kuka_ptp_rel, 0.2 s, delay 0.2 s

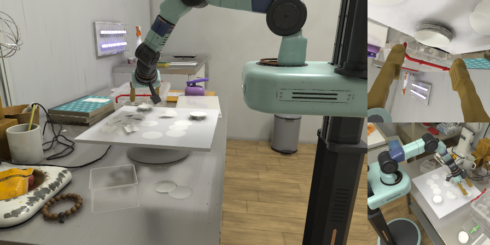R joints 10 66 80 -85 39 132, 465 -212 148, 27 -69 -67, 93 37 -1, 66. Torso joints 780. Camera 177 720 362, 15 -94 -31, -99 -16 0

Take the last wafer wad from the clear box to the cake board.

PTP_REL {A1 -0.15, A2 -3.86, A3 2.01, A4 2.04, A5 0.31, A6 -1.89}
